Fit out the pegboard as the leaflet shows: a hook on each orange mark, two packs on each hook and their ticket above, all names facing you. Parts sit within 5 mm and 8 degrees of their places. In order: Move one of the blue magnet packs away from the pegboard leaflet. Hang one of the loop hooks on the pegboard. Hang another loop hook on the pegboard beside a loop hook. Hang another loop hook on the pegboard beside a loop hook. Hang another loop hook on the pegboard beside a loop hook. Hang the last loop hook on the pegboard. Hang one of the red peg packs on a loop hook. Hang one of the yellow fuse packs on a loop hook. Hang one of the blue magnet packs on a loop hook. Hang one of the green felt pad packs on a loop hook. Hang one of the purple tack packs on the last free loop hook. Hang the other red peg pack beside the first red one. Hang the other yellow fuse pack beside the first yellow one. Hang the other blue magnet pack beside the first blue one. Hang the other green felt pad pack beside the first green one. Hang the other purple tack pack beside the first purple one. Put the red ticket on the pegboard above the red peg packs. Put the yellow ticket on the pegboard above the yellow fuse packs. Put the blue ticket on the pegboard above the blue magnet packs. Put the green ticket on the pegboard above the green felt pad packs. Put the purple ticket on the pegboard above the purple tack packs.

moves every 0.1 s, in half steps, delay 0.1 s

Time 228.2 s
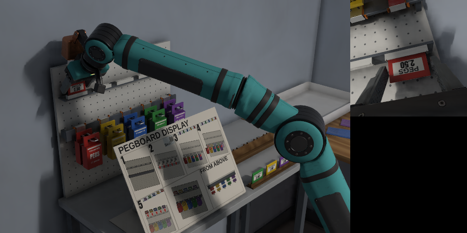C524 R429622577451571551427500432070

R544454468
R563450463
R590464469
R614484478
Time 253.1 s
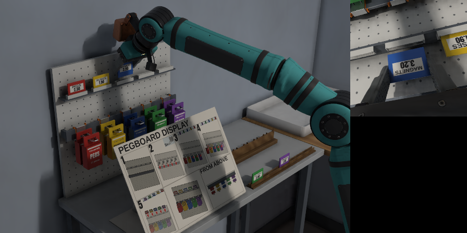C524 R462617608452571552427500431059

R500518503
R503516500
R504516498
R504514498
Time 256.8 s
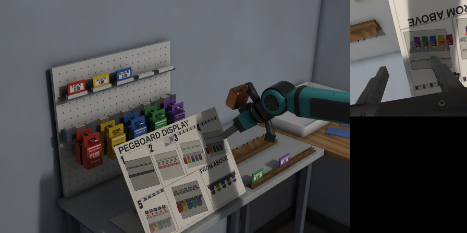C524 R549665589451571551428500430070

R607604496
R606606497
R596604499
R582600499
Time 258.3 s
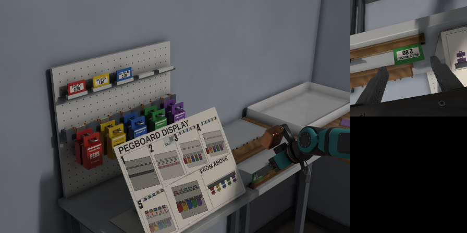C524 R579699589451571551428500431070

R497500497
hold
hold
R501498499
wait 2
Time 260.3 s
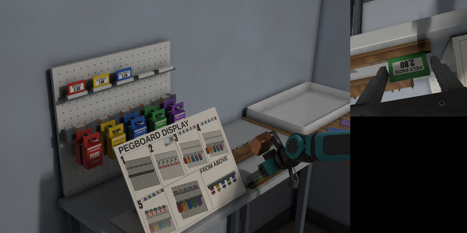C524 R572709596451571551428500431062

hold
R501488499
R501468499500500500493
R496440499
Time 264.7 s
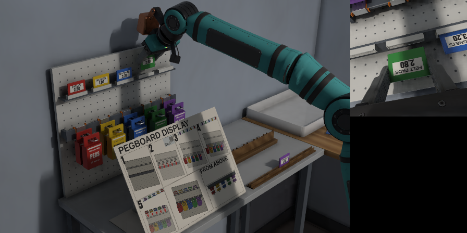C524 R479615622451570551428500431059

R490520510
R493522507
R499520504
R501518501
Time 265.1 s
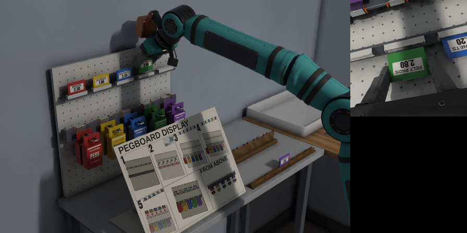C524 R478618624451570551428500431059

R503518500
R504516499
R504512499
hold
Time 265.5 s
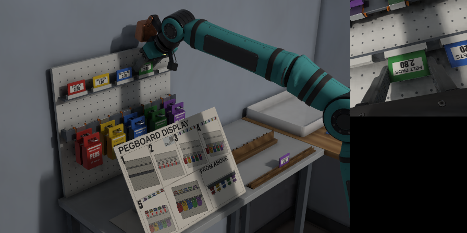C524 R478622624451570551428500431059

hold
hold
R503496500500500500515
R503496500500500500511
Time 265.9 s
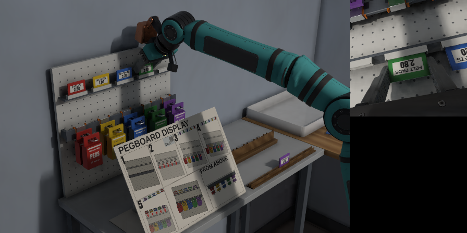C524 R478622624451570551428500431061

hold
hold
R506496497
R514484488
R525470477
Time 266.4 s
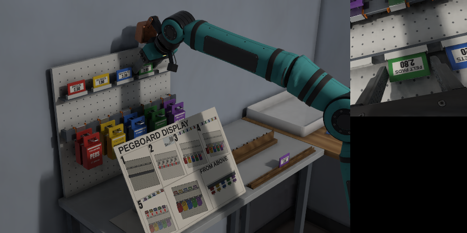C524 R478622624451570551428500431070

R545456465
R563452458
R591470457
R612496461
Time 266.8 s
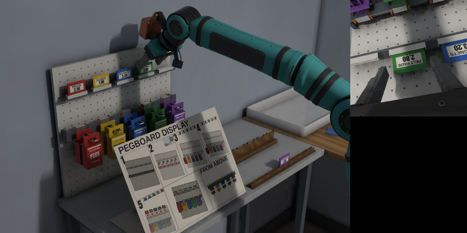C524 R483617620451570551428500431070

R630522469
R634542476
R635556483
R636564486
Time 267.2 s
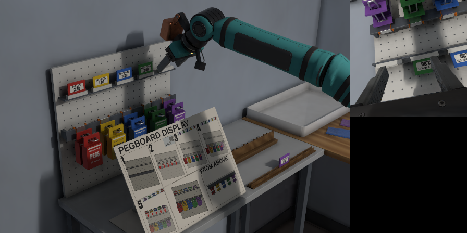C524 R501619615450570551428500431070

R636566489
R634568488
R633570489
R631572491
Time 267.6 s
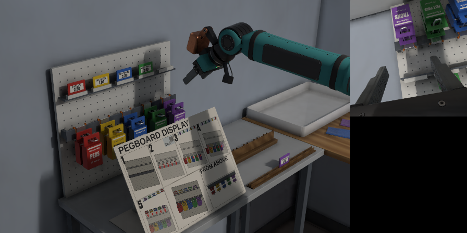C524 R521629613450570551428500431070

R630574495
R629576497
R627580498
R623582499
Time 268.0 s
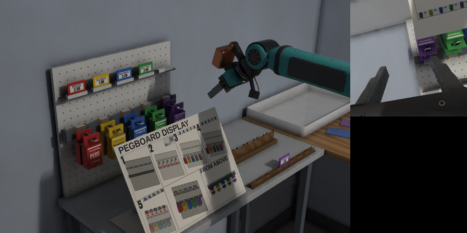C524 R542641612450570551428500431070

R622586501
R620588505
R619590507
R619590507500500497500
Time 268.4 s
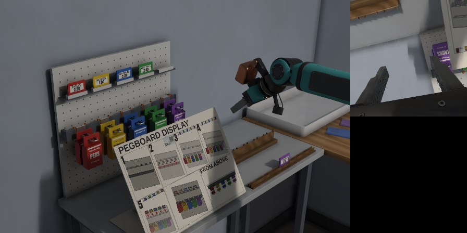C524 R561654612450570551428499431070

R619590507
R618590508
R617592509
R615594509
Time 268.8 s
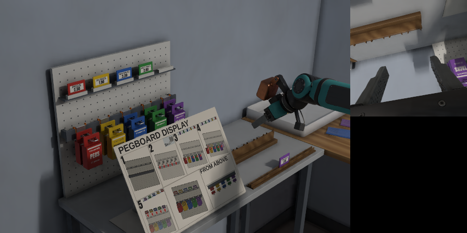C524 R579669614450570551428500430070

R612596509
R606598509
R592596509
R575590509
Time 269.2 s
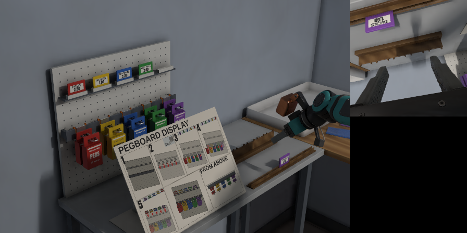C524 R597684615450570551428500430070

R555574506
R537554505
R521532504
R510516501
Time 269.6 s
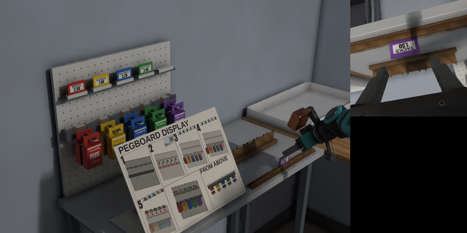C524 R606696617450570551428500430070

hold
hold
hold
hold
hold
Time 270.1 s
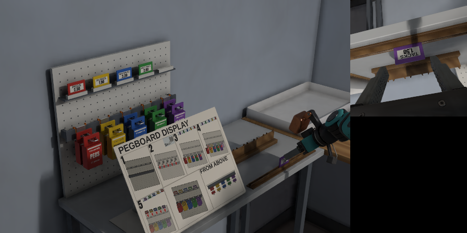C524 R608699617451571551428500430070

R500498497
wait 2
R489510506
R480524514
R471538525
R467544529
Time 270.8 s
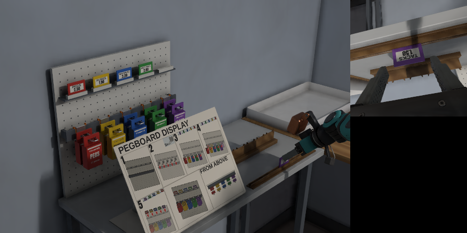C524 R606701619451571551428500430070

R471540527
R476534522
R486520512
hold
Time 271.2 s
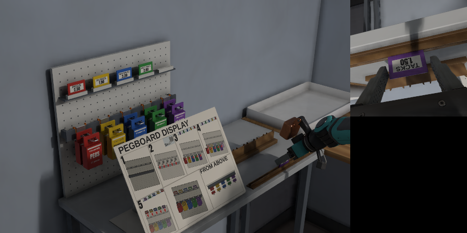C524 R601708623451571551428500430070

R499502501
hold
hold
hold
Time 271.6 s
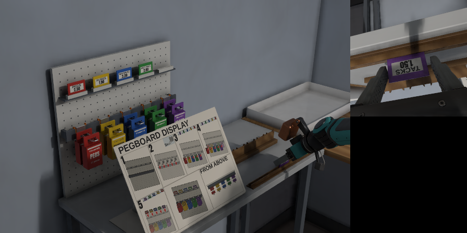C524 R601709624451571551428500430070

R500498497499500501483
hold
hold
R501498499500500500500
R501494499
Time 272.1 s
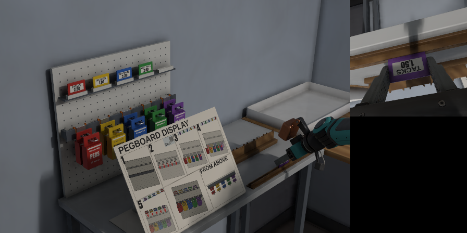C524 R601709623451571550428499430059

R501478499500500500493
R499454499
R487422499
R473396502
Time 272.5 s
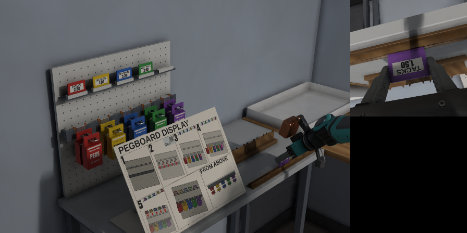C524 R601705623451571550428499431059

R449382504
R427378507
R408380509
R397384509
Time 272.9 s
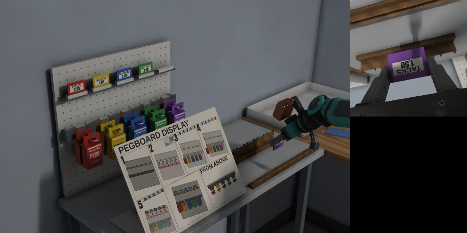C524 R593688624451571550428500431059

R391388509501500501500
R388392509
R387394511
R386394509
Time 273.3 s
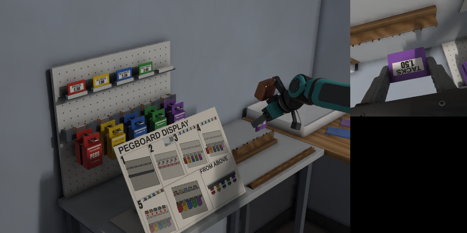C524 R576671626451571551428500431059

R384394511
R383396509
R383396509
R383396509
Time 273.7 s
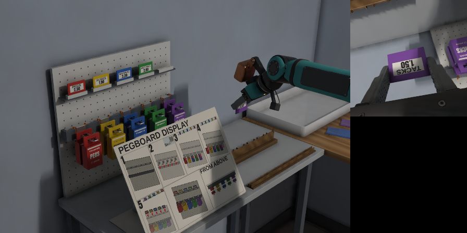C524 R557655628451571551428500431059

R384396511
R384396511
R384398511
R383398509501500501500
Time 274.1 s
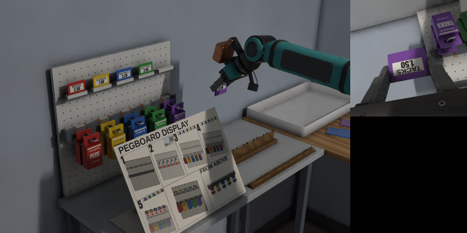C524 R539639630451571551428500431059

R381400511
R380404512
R377408515
R376418520
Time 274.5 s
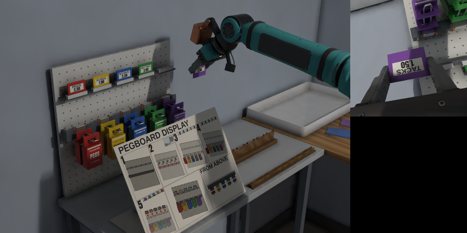C524 R520623632452571551428500431059

R380438524
R390462525
R414484523
R438500518
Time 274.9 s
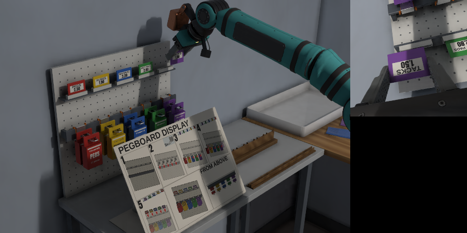C524 R504615636452571551428500431059

R466504512
hold
hold
R500498500
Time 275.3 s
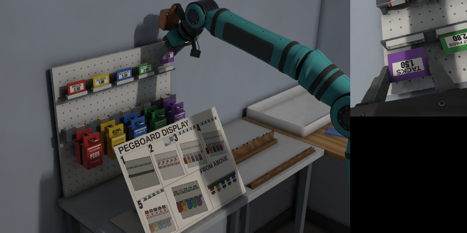C524 R496615638451571551428500431059

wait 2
R496506504
R492516509
R490522510
R493522507
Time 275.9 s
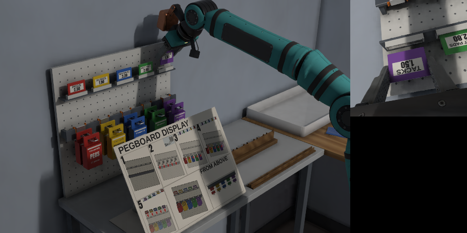C524 R495616639451571551428500431059

R499518501
R501518499
R501518499
R503518500
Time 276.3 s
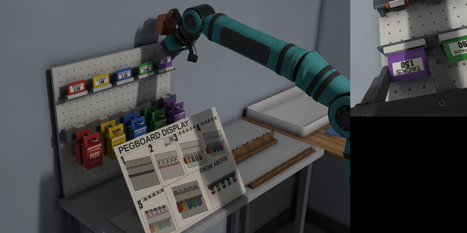C524 R493620640451571551428500431059

R503512500
hold
hold
hold
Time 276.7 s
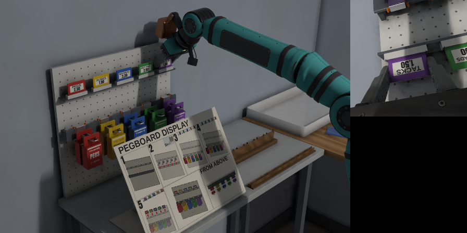C524 R494622640451571551428500431059

R501500499500500500521
hold
R501498499
hold
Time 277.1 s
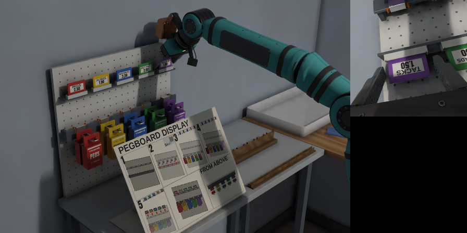C524 R493623640451571551428500431079

R506494497
R513484490
R521470478
R532454461501500501500
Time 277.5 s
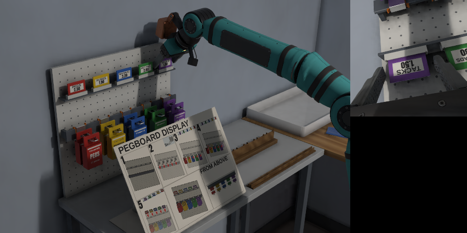C524 R494622639451571551428500431080

R537444441
R535444417504500504500
R528452393504500504500
R519466377506500506500
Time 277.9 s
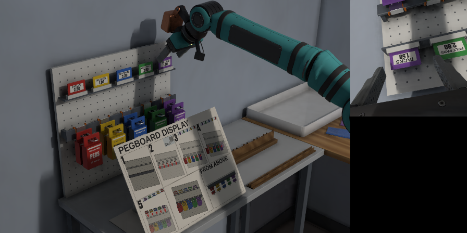C524 R499614630450569552428500431080

R510478368504500504500
R503486367504500504500
R499492368504500504500
R497494378504500504500
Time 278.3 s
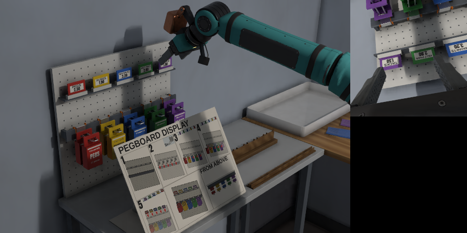C524 R500611610449566554428500431080

R498496393
R498498418
R499498441500498503500
R501498465
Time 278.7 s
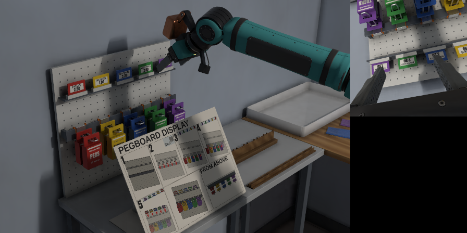C524 R499611594448565556427501431080

hold
R504498493500500500500
hold
hold
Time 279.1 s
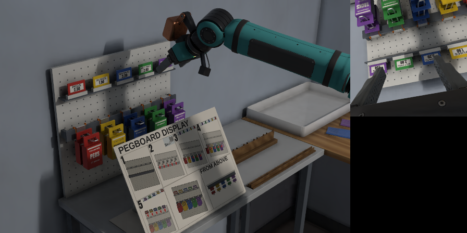C524 R499611591447564555428500431080

hold
hold
hold
hold
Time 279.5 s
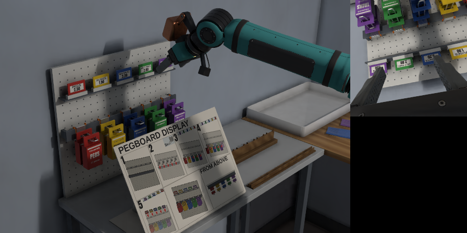C524 R499611591447564555428500431080

R504496499
hold
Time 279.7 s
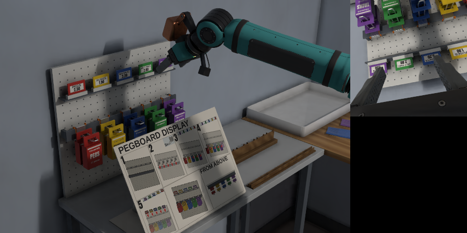C524 R499611591447564555428500431080

hold
hold
hold
hold
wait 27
done
